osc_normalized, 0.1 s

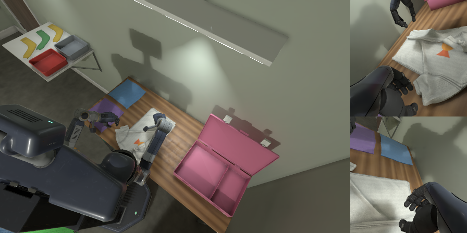R 474 -207 122, 4 3 -100, 84 54 5, 26, tips 15 26 125, 21 67 126, 4 67 125, -12 68 121, -27 70 110. L 390 81 93, 2 -2 -100, -64 77 -3, 26, tips 15 -26 124, 21 -67 125, 4 -67 125, -13 -68 121, -28 -70 109. Base. Camera -12 -410 1161, 49 9 -87, 27 -96 6

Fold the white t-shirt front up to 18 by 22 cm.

[0.077, 0.053, -0.008, -0.008, -0.004, 0.046, 0.46, 0.000, 0.000, 0.000, 0.000, 0.000, 0.000, 0.000, 0.000, 0.000, 0.000, 0.000, 0.000, 0.000, 0.000, 0.000, -0.004, -0.009, -0.005, 0.000, 0.000, -0.006, 0.47, 0.000, 0.000, 0.000, 0.000, 0.000, 0.000, 0.000, 0.000, 0.000, 0.000, 0.000, 0.000, 0.000, 0.000, 0.000, 0.000, 0.000, 0.000]
